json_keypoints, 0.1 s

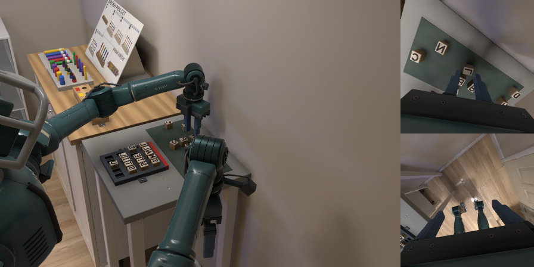R 478 -65 169, 0 0 -100, 0 -100 0, 110. L 528 493 54, -1 -1 -100, 66 -75 0, 31. Base. Camera 359 -667 837, 14 82 -56, 99 -14 3
{"right": {"points": [478.1, -64.6, 288.9, 478.2, 0.4, 168.9, 478.2, -129.6, 169.0]}, "left": {"points": [528.8, 493.7, 173.6, 544.9, 473.6, 53.6, 511.2, 511.7, 53.5]}, "base": [0.0, 0.0, 0.000]}

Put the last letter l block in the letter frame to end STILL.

{"right": {"points": [478.0, -64.5, 288.9, 478.0, 0.5, 168.9, 477.9, -129.5, 168.9]}, "left": {"points": [529.4, 494.1, 170.5, 546.4, 474.6, 50.5, 512.7, 512.8, 50.4]}, "base": [-0.1, 0.0, 0.000]}
